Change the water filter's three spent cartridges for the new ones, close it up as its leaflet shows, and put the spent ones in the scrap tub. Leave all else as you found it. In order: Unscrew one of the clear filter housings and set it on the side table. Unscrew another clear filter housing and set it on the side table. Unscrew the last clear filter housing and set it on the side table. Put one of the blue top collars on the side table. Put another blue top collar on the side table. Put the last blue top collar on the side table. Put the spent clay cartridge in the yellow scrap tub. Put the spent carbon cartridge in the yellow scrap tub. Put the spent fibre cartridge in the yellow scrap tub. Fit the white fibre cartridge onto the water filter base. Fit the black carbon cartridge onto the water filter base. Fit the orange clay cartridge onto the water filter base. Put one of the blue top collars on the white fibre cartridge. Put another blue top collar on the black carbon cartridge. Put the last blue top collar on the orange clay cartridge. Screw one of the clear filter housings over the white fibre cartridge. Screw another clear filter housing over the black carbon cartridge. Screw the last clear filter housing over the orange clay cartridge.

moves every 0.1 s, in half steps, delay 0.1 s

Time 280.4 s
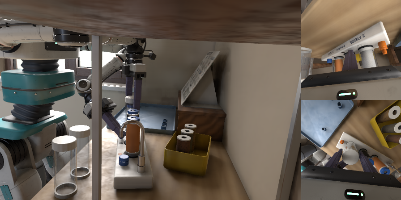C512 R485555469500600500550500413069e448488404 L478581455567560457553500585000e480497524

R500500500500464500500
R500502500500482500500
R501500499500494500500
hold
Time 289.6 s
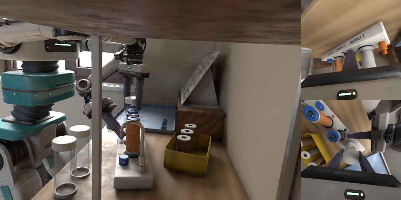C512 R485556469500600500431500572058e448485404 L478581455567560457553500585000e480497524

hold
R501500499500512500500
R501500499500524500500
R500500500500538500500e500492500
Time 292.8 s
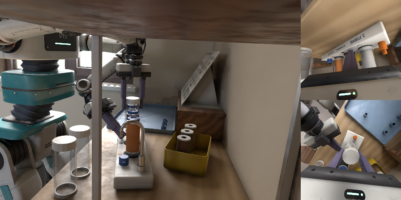C512 R485556469500600500594500534059e447480405 L478581455567560457553500585000e480497524

hold
R501500499500504500500
R501498499500502500500
R501496499
R501494499
hold
hold
R501494499500500500500
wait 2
R501494499500500500515
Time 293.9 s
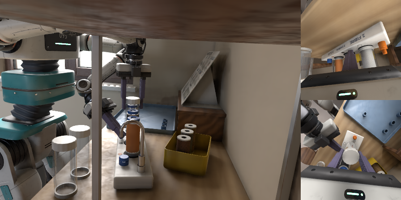C512 R485556469500600500595500532058e447480405 L478581455567560457553500585000e480497524

R501494499500500500513
hold
hold
hold
hold
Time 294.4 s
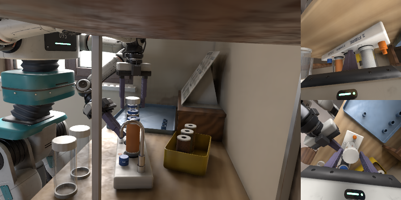C512 R485555469500600500595500532071e447479405 L478581455567560457553500585000e480497524

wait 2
R501492501
R501480501
R500462500
R499450499
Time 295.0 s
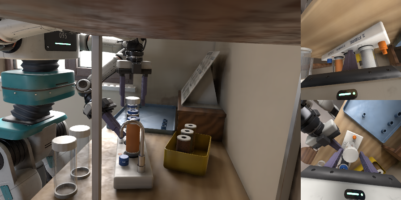C512 R485552469500600500595500532071e447478405 L478581455567560457553500585000e480497524

R499448496500498500500
R497456492500494500500
R494472483500490500500
R489486477500484500500
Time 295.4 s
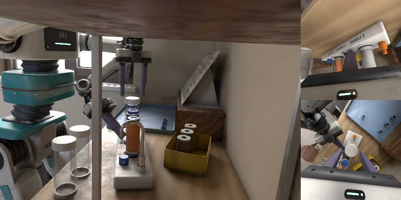C512 R484542468500600500594500535071e446474404 L478581455567560457553500585000e480497524

R484496470500476500500e486494472
R481500462499472501500
R477500455499468501500
R474500452501464501500
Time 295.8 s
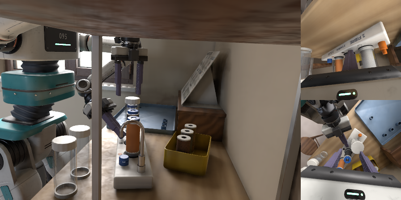C512 R481541461500600500586500552071e442473397 L478581455567560457553500585000e480497524

R472502452501462501500
R472502452499464501500
R474502452499464501500
R477500452499464501500
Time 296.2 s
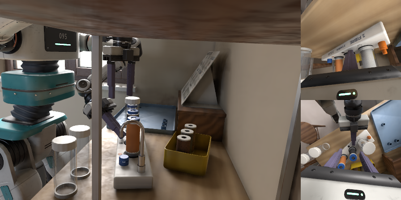C512 R474541450500600500568500574071e437474387 L478581455567560457553500585000e480497524

R476500451500464500500e467502459
R473500451500464500500
R473498451499464501500
R473498451499464501500
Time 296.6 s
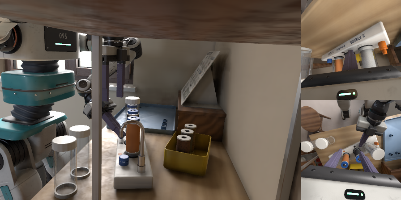C512 R469541439500600500545499589071e429475377 L478581455567560457553500585000e480497524

R473500451499464501500
R474500452499464501500
R474500452500464500500
R474502452500462500500
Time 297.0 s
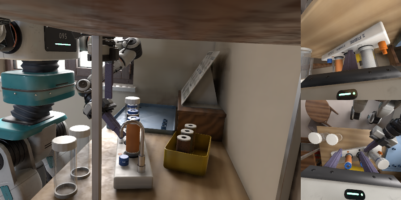C512 R463541429500600500518500598071e421478368 L478581455567560457553500585000e480497524

R474502452499462501500
R476502453499464501500
R474502452499464501500e453504473
R474502452499464501500
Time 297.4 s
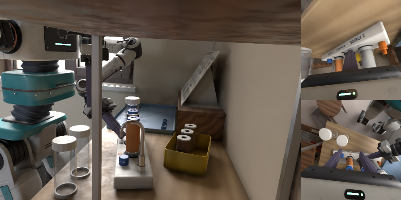C512 R457541418500600500490500600071e411481361 L478581455567560457553500585000e480497524

R477502458500468500500
R480508463500472500500
R486516472499478501500
R490528479499484501500
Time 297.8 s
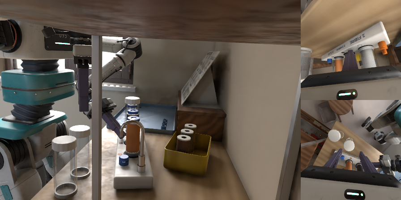C512 R452542409500600500467500594071e400483356 L478581455567560457553500585000e480497524

R494548486
R497566492500496500500
R499568499
R500562500
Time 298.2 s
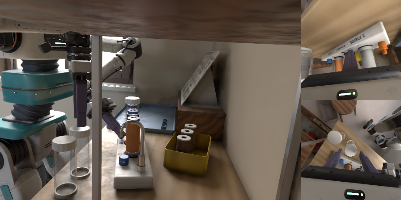C512 R451554407500600500461500592071e397487355 L478581455567560457553500585000e480497524

R500554500
R500544500
R501534501
R501524501
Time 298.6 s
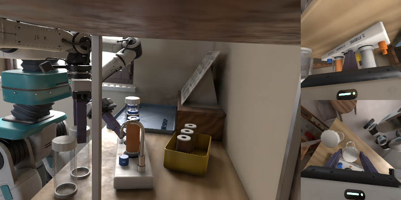C512 R451565407500600500461500592071e397492355 L478581455567560457553500585000e480497524

R500514500
hold
hold
hold
R500500497
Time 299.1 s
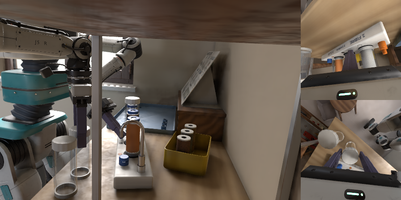C512 R451567407500600500461500592071e397493355 L478581455567560457553500585000e480497524

R501500496500500500460
R501500496500500500460
R501500499500500500460
hold
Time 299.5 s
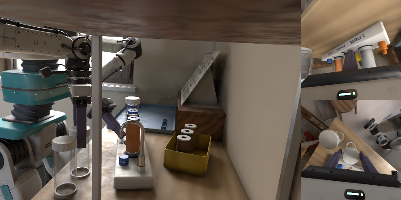C512 R451567406500600500461500592071e397493355 L478581455567560457553500585000e480497524

hold
R500500500500500500460
R500500500500500500490
R500500500500500500490
R500500500500500500490
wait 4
R501490499e501490501 Le500502500
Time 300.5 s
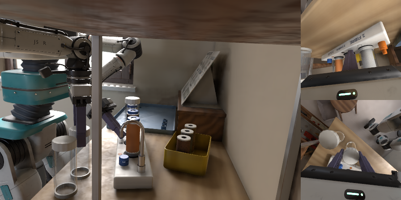C512 R451567406500600500461500592058e397493355 L478581455567560457553500585000e480497524

R501478499
R500460500
R499444501501498501500
R500430500501488501500
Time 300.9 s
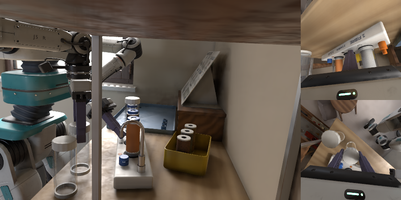C512 R451562406500600500461500592058e396491355 L478581455567560457553500585000e480497524

R501424499499476501500
R500428500499464501500
R500436500500454500500
R501434499500444500500e503474503
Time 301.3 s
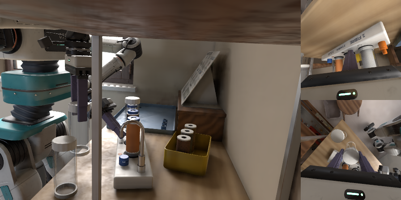C512 R451547406500600500446500584058e397486355 L478581455567560457553500585000e480497524

R503428500500438500500
R503424500500436500500
R501426499500436500500
R503436500500440500500
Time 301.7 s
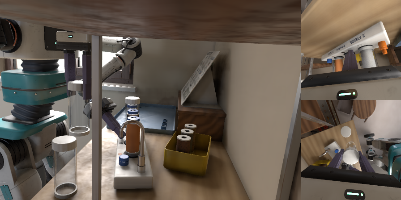C512 R451531406500600500415500552058e398481356 L478581455567560457553500585000e480496524

R504446504500444500500
R511462511500448500500e520480511
R518474518499450499500e521472515
R527488530499448499500e530472521
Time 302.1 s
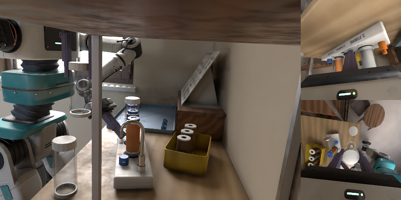C512 R452519407500600500401500511058e401476358 L478581455567560457553500585000e480496524

R533496538500444500500
R540500542500438500500
R543502545500434500500e547484530
R541502547501434499500e541476532
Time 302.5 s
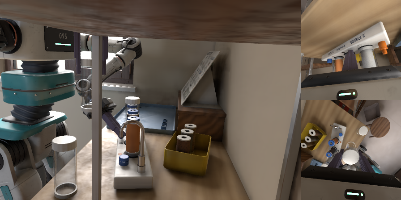C512 R459517415500600499405500468058e410473363 L478581455567560457553500585000e480497524

R541500547501434499500
R543500545501434499500
R543500545500434500500e547498538
R541498544500434497500
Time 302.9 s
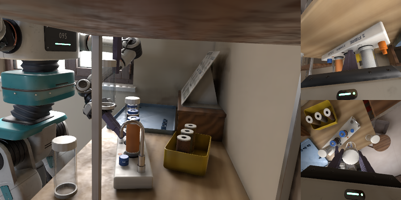C512 R468518425500600500433500426058e421470371 L478581455567560457553500585000e480497524

R540498545500434497500e540496539
R540500545501432499500e534484542
R541500547500434500500
R540500545501436499500e534494545
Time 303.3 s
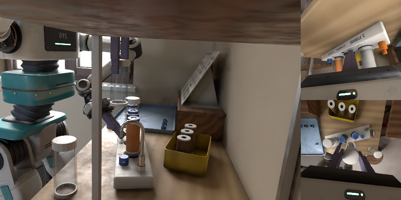C512 R477518435500600500477500403058e429468380 L478581455567560457553500585000e480497524

R538502541501440499500
R533502532501452499500
R524506524500462500500
R516516515499474499500
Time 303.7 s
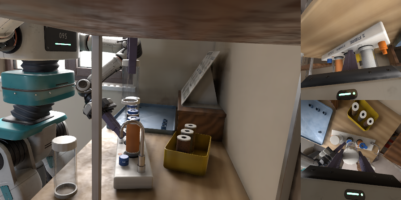C512 R485518444500600500521500402058e437468389 L478581455567560457553500585000e480497524

R509524511500486497500
R504524504501494499500
R501520499
R501512499
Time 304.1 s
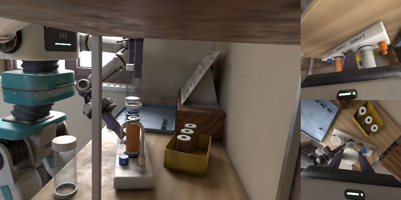C512 R487522447501600500534500406058e439471391 L478581455567560457553500585000e480497524

hold
hold
hold
R500506500
R499514501
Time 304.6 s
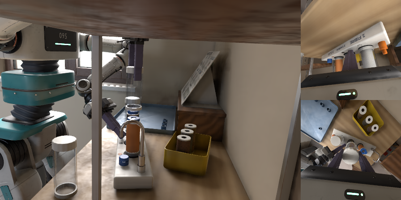C512 R487524446501600500534500406058e439472391 L478581455567560457553500585000e480497524

R499520501
R500522500e500504497
R500522500
R500518500
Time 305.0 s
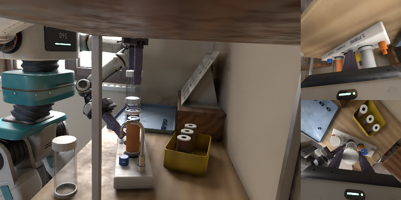C512 R487528447501600500534500406058e439473390 L478581455567560457553500585000e480497524

R500512500
hold
hold
hold
R500506500
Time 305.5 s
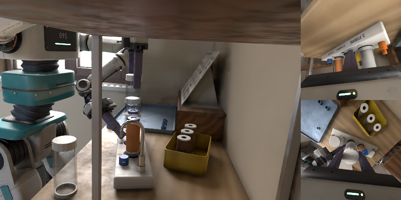C512 R487530447501600500534500406058e439474390 L478581455567560457553500585000e480497524

R500518500
R501534501
R503546500
R503554500
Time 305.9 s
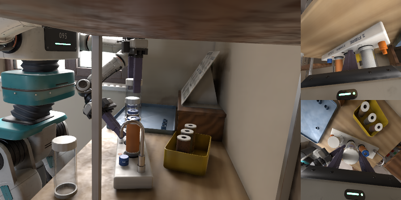C512 R487536447501600500534500406058e439476389 L478581455567560457553500585000e480497524

R503558500
R500556500e501520496
R499550499
R499536499
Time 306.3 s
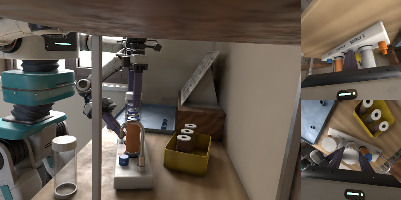C512 R488548447501600500534500406058e440482388 L478581455567561457553500585000e480497524

R500526500
R501518499
R500514500
R501510499
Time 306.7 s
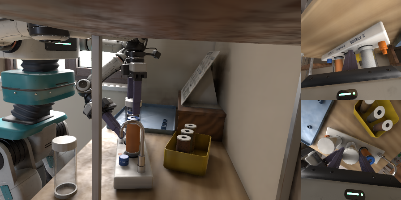C512 R487554447501600500534500406058e440485388 L478581455567560457553500585000e480496524

R501508499
hold
hold
hold
R501504499500514500500
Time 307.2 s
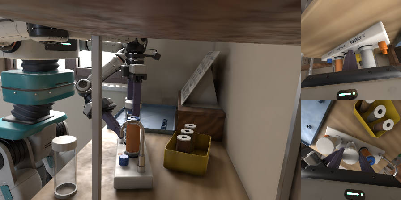C512 R487555447500600501534500406058e440486388 L478581455567560457553500585000e480496524

R501504499500530500500
R501504499500546500500
R501504499500562500500e500496500
R501504499500582500500
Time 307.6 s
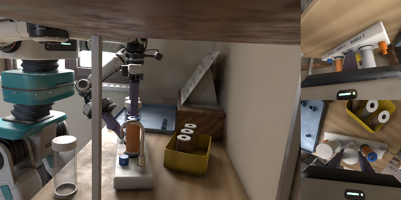C512 R487555447501600500508500400058e440486388 L478581455567560457553500585000e480497524

R501506499500596500500
R501504499500600500500e500494503
R501504499500600500500
R500504500500602500500
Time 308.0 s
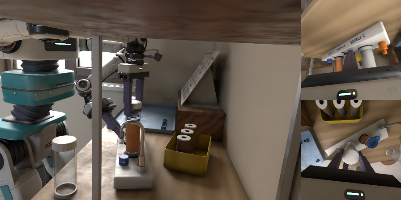C512 R487555447501600500441500419058e440485388 L478581455567560457553500585000e480497524

R500506500500602500500e501494501
R500506500500600500500
R500506500500600500500
R500504500500602500500e499494501
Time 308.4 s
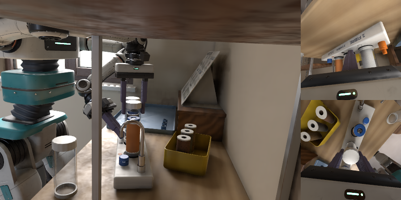C512 R487555446500600499402500482058e440484388 L478581455567560457553500585000e480496524

R500504500500602500500
R500504500500602500500
R500504500500600500500e500492500
R501504501500600500500
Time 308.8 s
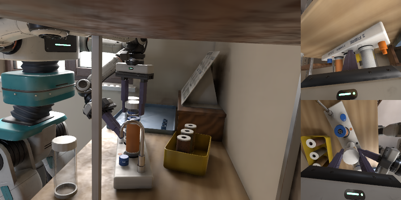C512 R487555446500600499416500555058e440483388 L478581455567560457553500585000e480497524

R501504501500602500500
R501504501500600500500e499492501
R501504501500600500500
R501504501500600500500
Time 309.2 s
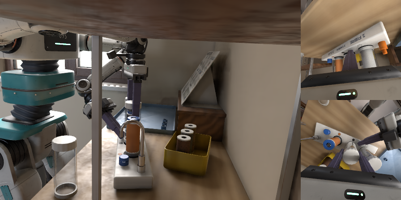C512 R487555446499600500477500597058e440481389 L478581455567560457553500585000e480497524

R500504500500600500500e499490501
R500506500500600500500
R500506500500600500500
R501506499500602500500e499490501
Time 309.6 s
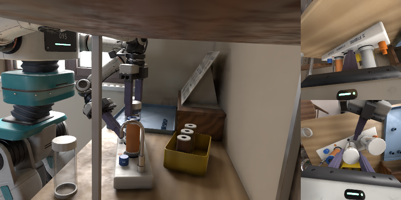C512 R487555447499600500551500586058e440479389 L478581455567560457553500585000e480497524

R501506499500602500500
R501506499500600500500
R501506499500598500500
R501504499500586500500e499488501
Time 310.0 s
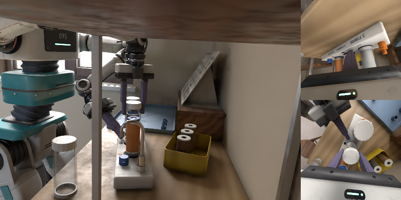C512 R487555447499600500596500528058e440478389 L478581455567560457553500585000e480497524

R501504499500572500500
R501504499500554500500
R501504499500538500500
R501504499500520500500
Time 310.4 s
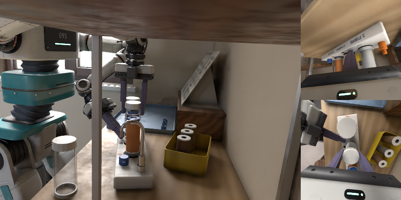C512 R487555447500600501598500479058e439476390 L478581455567560457553500585000e480497524

hold
hold
R501504499500500500514
R501502499500500500511
hold
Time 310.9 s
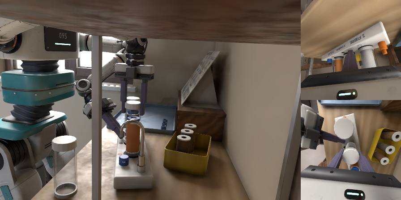C512 R487555447500600501596500473058e439475390 L478581455567560457553500585000e480497524

hold
hold
hold
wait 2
R500500500500486500500
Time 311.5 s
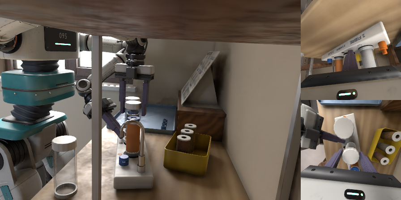C512 R487555447500600501596500473069e439476390 L478581455567560457553500585000e480497524

R500500500500470500500
R500500500500454500500
R501500499500438500500e500502500
R500502500500422500500
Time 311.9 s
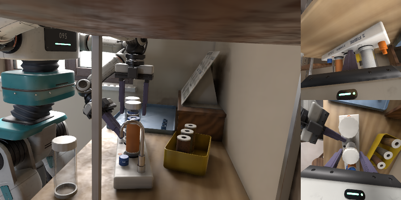C512 R487555447500600501600500493069e439477389 L478581455567560457553500585000e480497524

R500502500500410500500
R500500500500402500500e501508499
R501500499500402500500
R503500500500402500500
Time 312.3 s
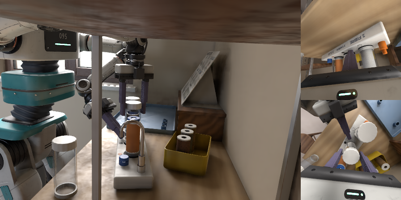C512 R487555447500600501583500556069e439478389 L478581455567561457553500585000e480497524

R500502500500402500500e501508499
R500502500500402500500
R500502500500402500500
R501500499500402500500
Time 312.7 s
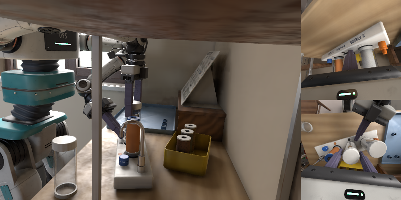C512 R487555446500600500523500597069e440480389 L478581455567561457553500585000e480497524

R501500499499402499500e500502500
R501500501499402499500
R501500501500402500500
R500502500500402500500e501506501
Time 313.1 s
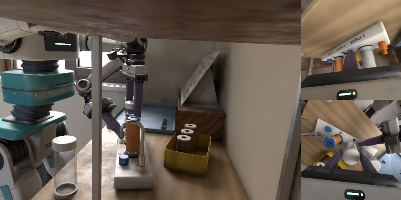C512 R487555446500600500451500587069e440482388 L478581455567560457553500585000e480497524

R500502497500402500500
R500500500500402500500
R500500500500402500500e503504503
R500500500500402500500
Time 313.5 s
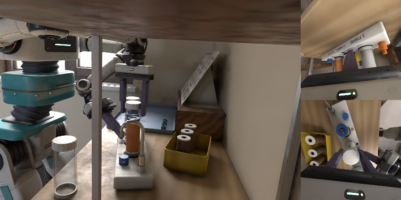C512 R487555446500600500405500531069e440484388 L478581455567560457553500585000e480497524

R500500500500402500500
R501502499500402500500e500502500
R503500500500402500500
R501498501500402500500
